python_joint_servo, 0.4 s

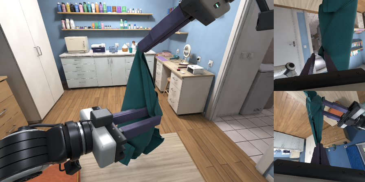R joints 108 43 -53 104 -83 83 -145, 479 -77 1358, 54 59 -60, -63 76 17, 2. L joints 60 36 -59 133 41 -43 36, 429 -87 1181, 46 -87 -17, 88 47 1, 36. Torso joints 400. Base. Head -8 27. Camera 161 -13 1399, 88 -12 -45, -14 -99 0
right.servo_j([1.876, 0.743, -0.931, 1.810, -1.447, 1.444, -2.537])
right.gripper.move(0.002)
left.servo_j([1.052, 0.631, -1.027, 2.323, 0.708, -0.754, 0.620])
left.gripper.move(0.036)
torso.move(0.400)
base.move(0.000, 0.000, 0.000)
head.move(-0.138, 0.471)

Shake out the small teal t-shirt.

right.gripper.move(0.000)
